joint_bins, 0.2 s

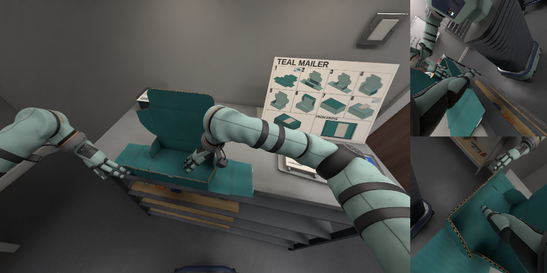R joints 82 36 -55 106 109 -107 42, 453 -9 864, -9 -34 -94, 27 90 -35, 25, tips 47 87 62, 23 121 81, 4 128 86. L joints 39 76 -17 101 144 -108 -49, 461 337 856, 15 5 -99, 33 94 10, 25, tips 46 -88 62, 22 -121 81, 4 -129 85. Torso joints 156. Base. Head 0 31. Camera 208 2 1269, 70 0 -71, 0 -100 0

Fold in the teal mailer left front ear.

128 128 128 128 128 128 128 32 128 128 128 128 128 128 128 128 128 141 122 119 118 129 120 127 79 128 128 128 128 128 128 128 128 128 128 128 128 128 128 128
